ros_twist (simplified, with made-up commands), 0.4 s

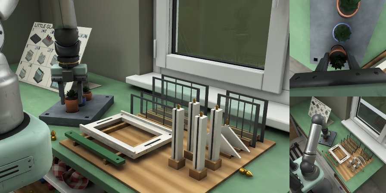R 422 334 847, 0 0 -100, 76 -65 0, 46. Camera -117 -582 1209, 66 68 -32, 72 -69 0

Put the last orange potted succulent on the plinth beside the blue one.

twist: {linear: {x: 0.001, y: 0.001, z: -0.025}, angular: {x: 0.00, y: 0.00, z: 0.00}}
gripper: {position: 0.037}
